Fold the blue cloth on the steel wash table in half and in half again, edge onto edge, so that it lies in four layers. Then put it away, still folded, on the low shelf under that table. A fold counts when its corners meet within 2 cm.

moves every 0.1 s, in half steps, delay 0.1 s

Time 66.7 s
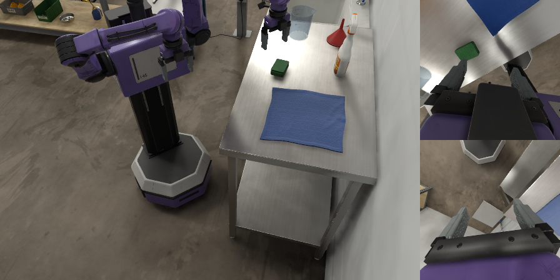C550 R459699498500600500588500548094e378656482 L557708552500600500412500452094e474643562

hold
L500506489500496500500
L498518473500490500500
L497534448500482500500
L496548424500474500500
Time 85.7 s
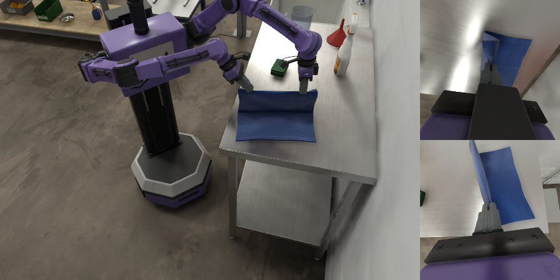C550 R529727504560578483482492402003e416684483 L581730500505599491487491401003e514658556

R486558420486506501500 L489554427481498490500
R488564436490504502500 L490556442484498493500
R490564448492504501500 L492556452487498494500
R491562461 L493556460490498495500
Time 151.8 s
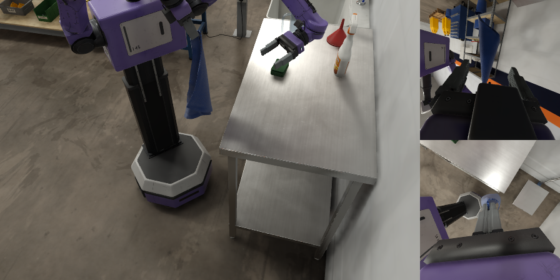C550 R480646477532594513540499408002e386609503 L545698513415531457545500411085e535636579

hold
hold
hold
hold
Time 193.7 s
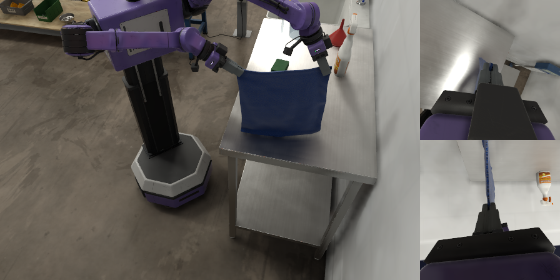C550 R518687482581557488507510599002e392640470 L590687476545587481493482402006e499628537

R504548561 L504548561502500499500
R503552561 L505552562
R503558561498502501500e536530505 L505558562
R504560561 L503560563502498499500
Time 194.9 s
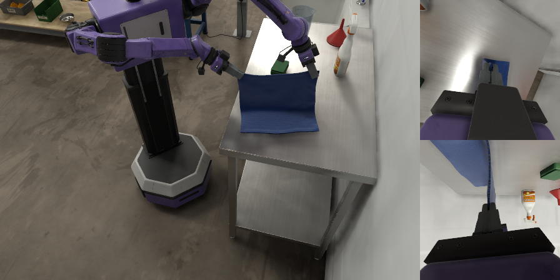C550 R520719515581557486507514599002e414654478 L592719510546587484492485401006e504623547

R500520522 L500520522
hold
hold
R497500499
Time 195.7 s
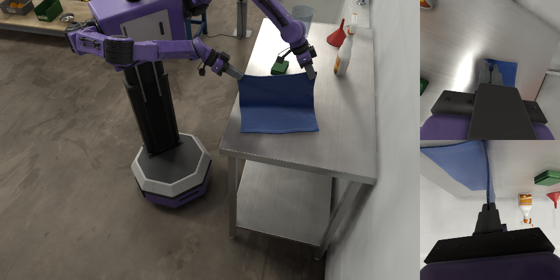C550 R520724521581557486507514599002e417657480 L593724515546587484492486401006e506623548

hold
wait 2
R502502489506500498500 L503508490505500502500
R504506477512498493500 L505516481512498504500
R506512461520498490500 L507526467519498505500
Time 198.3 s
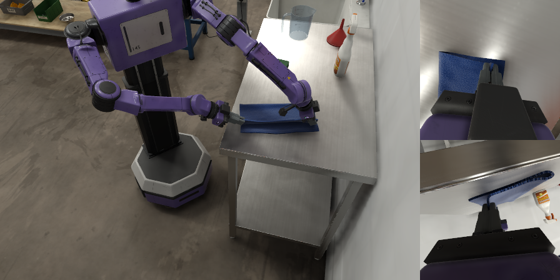C550 R520754486585552503506483598002e398694466 L593756483543589513493517402006e510672525

hold
R500500500502500499540 L500500500500500500539
R500500500502500499540
R498500501500500500524
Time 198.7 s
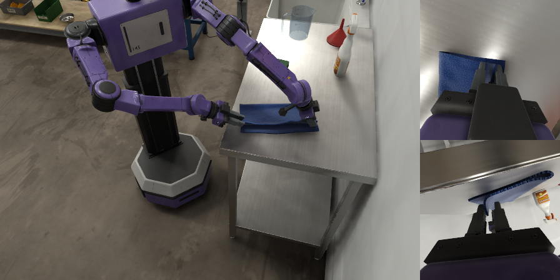C550 R520754486586552504506483598036e398694466 L593756483543589513493517402036e510672525

hold
R500498500 L500498500
R501496497 L499496498
R500492494 L500492494
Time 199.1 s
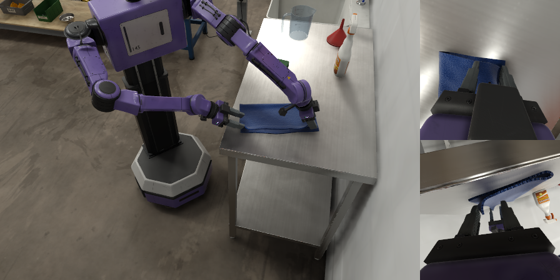C550 R520754486586552504506483598044e398694466 L593756483543589513493517402045e510672525

R491480488 L499478486
R485466484 L499464481
R481454484496498506500 L498448479
R479446485492496512500 L498442484500502500503
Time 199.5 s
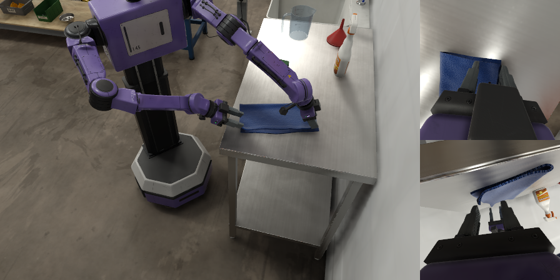C550 R519751484586552504506483598044e396691465 L593753481543589513493517402045e510672525

R480440486482494526500 L500444496501512502500
R479438489475492535500 L504454509502522506505
R478442487474494538500 L505472517504530509500
R476450483475496535500e560320603 L504486520504532509500
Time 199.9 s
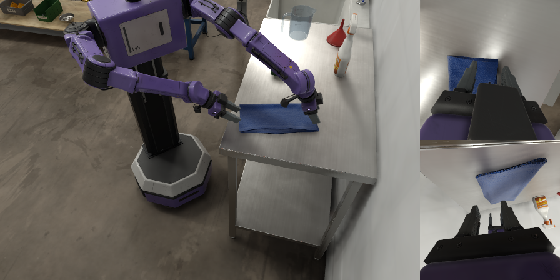C550 R515739481576565501503495600044e401666465 L593742480542590510484518403053e509665525

R479454478477498530503 L503494518506534509505
R469450476477494530500 L502496516506540510500
R450446472476488533508 L502498521505550513505
R425442467477480535500 L504496526506556515500
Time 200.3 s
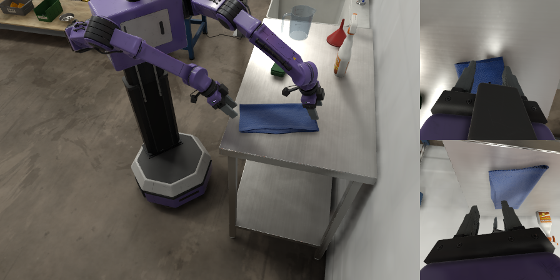C550 R510730477562578492500510599053e407641479 L594741483538593503460519410063e511658527

R405444460481474533505 L503496529507558517505
R391448459486470529500 L504496533507558517500e537474539
R386452455489470526505 L504496533507560517505
R384456451489470526500e397494467 L502498533507560517500
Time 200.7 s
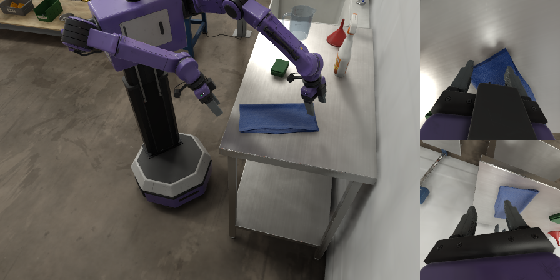C550 R496721471549586490484520597057e393637473 L594741488529596495432517428068e517651534

R383456449489472526506e401494477 L502498532508560516506
R382458450487472527500e404496484 L504498533507558517500
R382456450487472527505 L505496535507558517504
R382456450487472527500 L505496535507556517500
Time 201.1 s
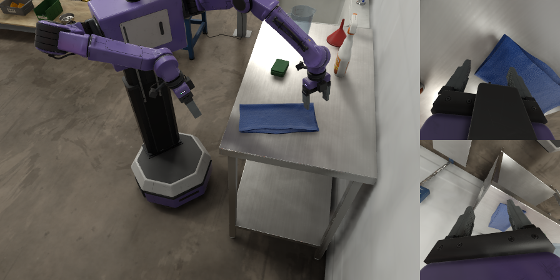C550 R474713462537592492464523590068e374635468 L595740494516598491409511460079e525649542

R382456450489472526505 L502496532506554515500
R381456448489472526500e419500508 L501498525505544513500
R383456447489472526504e422504509 L502500521504532509500
R385458448489472526500e430504512 L501500513502520506500
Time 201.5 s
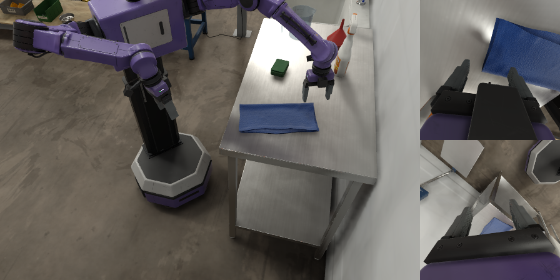C550 R450703452523597489442522579083e358634469 L595740500502600492400502496083e531651549

R393460452489474526500e437502514
R409466460489478521500
R432474469491484516500
R458484480495490510500
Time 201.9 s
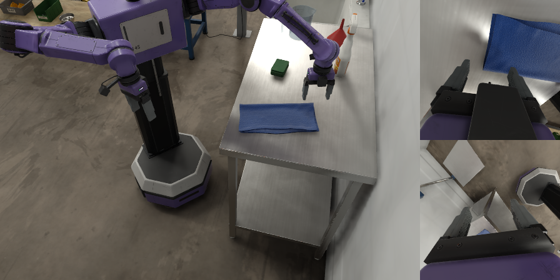C550 R432696444512598486428519567083e345635471 L595740501500600493400500502083e532653550

R480494488498496507503 L502500499
hold
R499500498
hold
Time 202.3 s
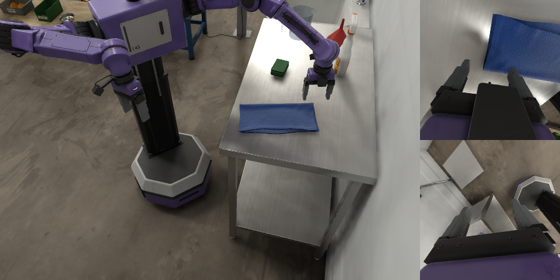C550 R428695442509598485425516564086e342635472 L596740501500600493400500502083e532653550

hold
hold
L493514494502500499490
L489534487504502500469
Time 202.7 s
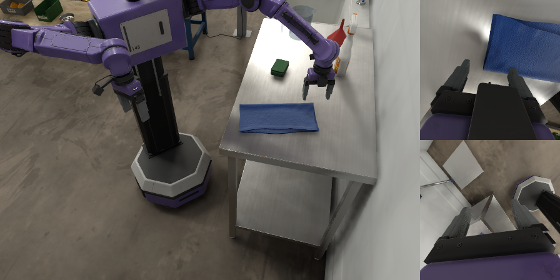C550 R428695442508598485425516564086e343635472 L596740501500600493400500502083e532653550

L480556478508502499500
L478566470508502499488
L478566472508502499500
L483556479506500500500
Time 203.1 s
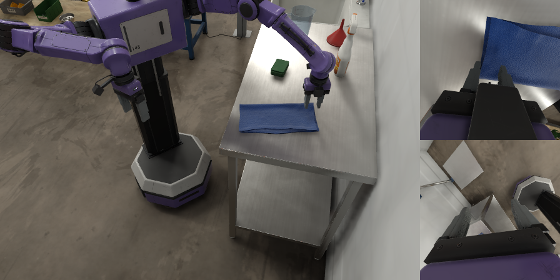C550 R428695442508598485425516564086e343635472 L592750497500600497400500503040e531659545

L489546489504500500500
L493538494
L497532499
L499528498
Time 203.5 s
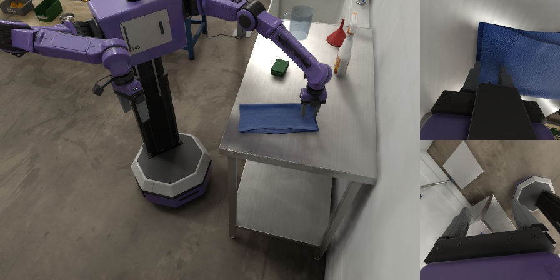C550 R428695442508598485425516564086e343635472 L590758495500600500400500503040e530668542

L502518499
hold
hold
hold
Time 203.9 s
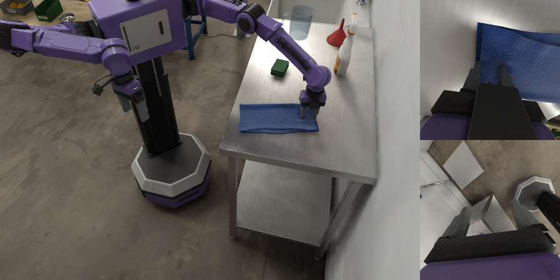C550 R428695442509598485425517564086e343635472 L590761495500600500400500503040e530671542

L500506500500500500490
hold
hold
hold
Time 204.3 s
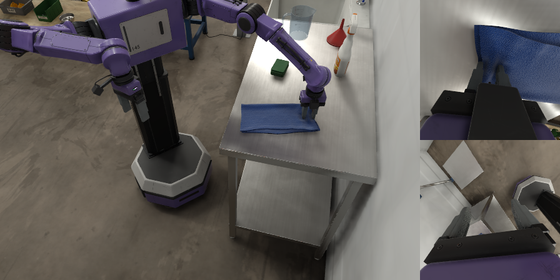C550 R428695442509598485425516564086e343635472 L590761495500600500400500503030e530671542

L500506500500500500490
hold
hold
hold
L501506502500500500490
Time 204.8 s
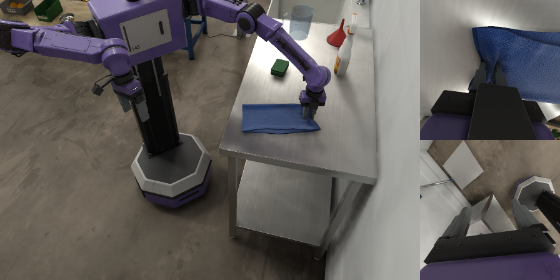C550 R428695442509598485425517564086e343635472 L590761495500600500400500503020e530671542

hold
hold
hold
L500506500501500502494
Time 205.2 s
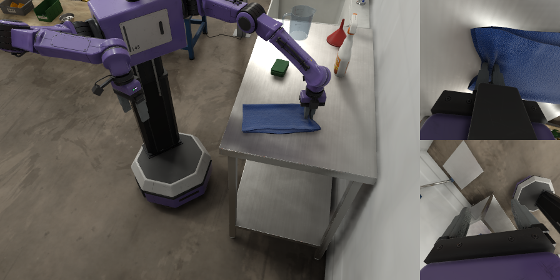C550 R428695442509598485425516564086e343635472 L590761495501600500400501503011e530671542

L500506500501500502494
L500502500
L496486501
L490468502
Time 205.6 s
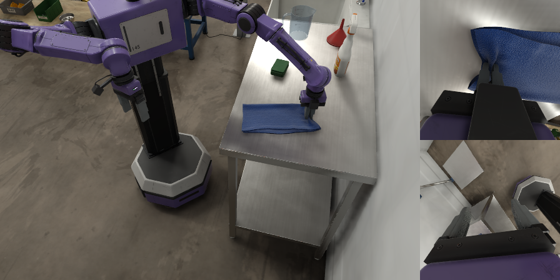C550 R428695442509598485425517564086e343635472 L590761495500600500400500504008e530671542

L481450501
L475436501
L467424502
L460414503
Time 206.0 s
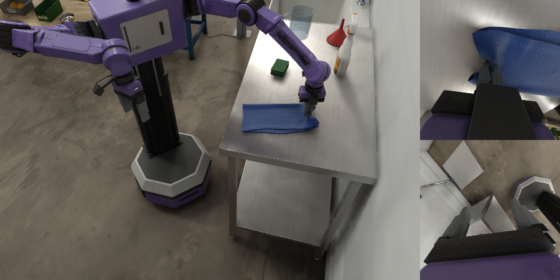C550 R428695442508598485425516564086e343635472 L588753495500600500400500504008e529661542

L456410502
L456412502
L462426502
L470446501
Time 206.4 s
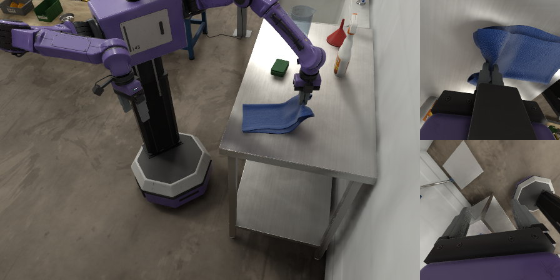C550 R428695442508598485425516564086e343635472 L580738495500600499400500504008e524644545

L484470502
hold
hold
hold
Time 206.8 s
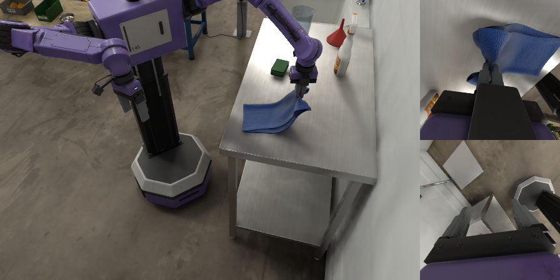C550 R428695442508598485425516564086e343635472 L576731495500600500400500504008e521638546

hold
hold
L481502501501500502500
L460508501500500504500
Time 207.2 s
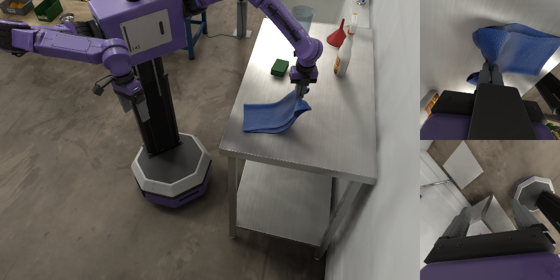C550 R428695442508598485425516564086e343635472 L576731495500600500400500504008e521638546

L432514501501502508500e475476497
L413520504501502513500e473474498
L400526503501502514500
L398534503500502517500
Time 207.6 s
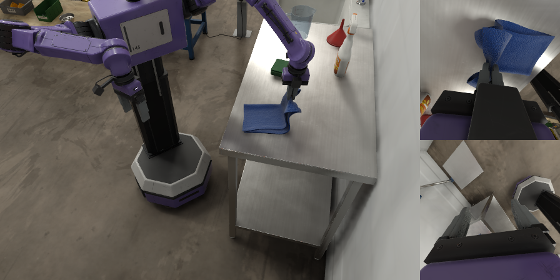C550 R428695442508598485425516564086e343635472 L568732495496600500400496504008e517634546

L405544503501502514500
L418552504501502513500
L435556504500500511500
L449558503501500508500
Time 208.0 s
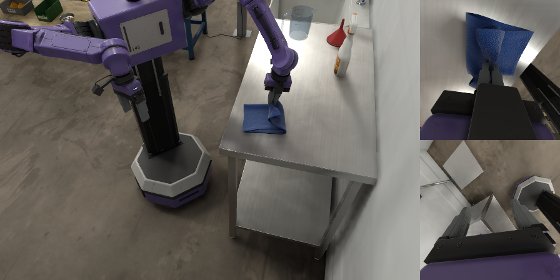C550 R428695442508598485425516564086e343635472 L548741496487599501401487505008e514632545

L460556501
L468550502
L475542501
L479534502
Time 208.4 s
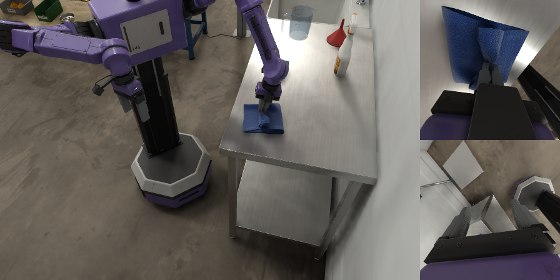C550 R428695442508598485425516564086e343635472 L540751496483599501402483505008e515636542

L486522501
hold
hold
L500500500499500503500
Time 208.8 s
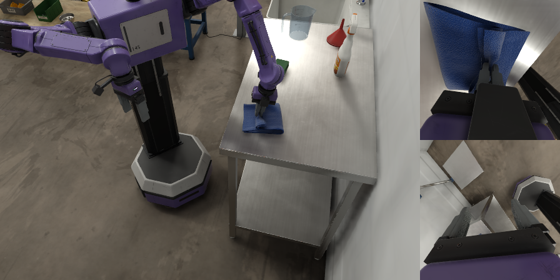C550 R428695442508598485425516564086e343635472 L537755497483599501402483505008e515637540

hold
hold
L498492501
L494484502
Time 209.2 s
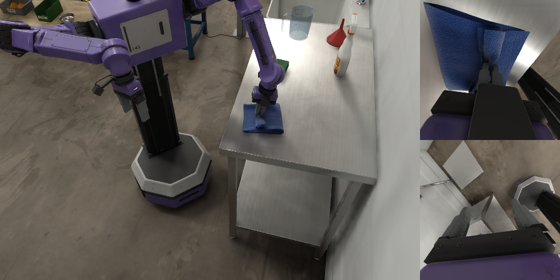C550 R428695442508598485425516564086e343635472 L537755496482598501402482505008e515638541

L492484501
L489488500
L492500501
L494510500
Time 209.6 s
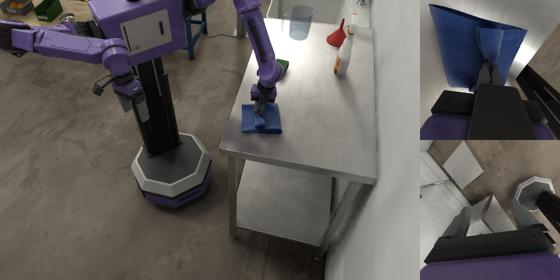C550 R428695442508598485425516564086e343635472 L536753497483598501402483505008e514636541

L496514501
L498512501
hold
hold
